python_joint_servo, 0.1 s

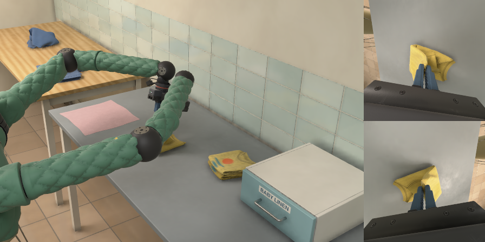R joints 99 0 -90 62 114 -101 -42, 817 225 128, -30 1 -95, -91 -29 29, 7. L joints 109 52 -104 93 119 -94 -32, 786 321 128, -24 -19 -95, 91 29 -29, 6. Torso joints 463. Base. Camera 364 -1455 1020, 26 85 -45, 96 -29 1
right.servo_j([1.728, -0.001, -1.575, 1.082, 1.986, -1.763, -0.739])
right.gripper.move(0.007)
left.servo_j([1.907, 0.904, -1.818, 1.618, 2.073, -1.644, -0.550])
left.gripper.move(0.006)
torso.move(0.463)
base.move(0.000, 0.000, 0.000)

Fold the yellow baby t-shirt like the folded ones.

right.servo_j([1.721, -0.013, -1.574, 1.049, 1.987, -1.770, -0.749])
right.gripper.move(0.006)
left.servo_j([1.899, 0.891, -1.820, 1.592, 2.079, -1.659, -0.559])
left.gripper.move(0.007)
